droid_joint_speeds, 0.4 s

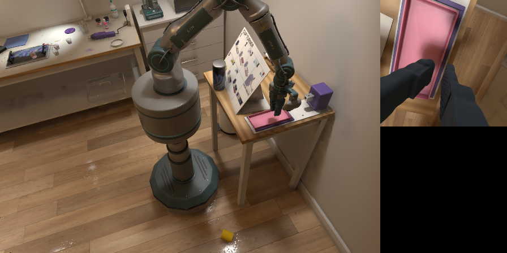R joints 35 41 108 -7 28 153, 462 -317 938, 0 -7 -100, -3 -100 7, 15. Torso joints 286. Base. Camera -141 -995 1843, 16 64 -75, 93 -34 -10

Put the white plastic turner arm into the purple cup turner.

[-0.01, -0.25, -0.09, 0.22, 0.41, -0.31, 0.83, 0.000, 0.000, 0.000, 0.000]
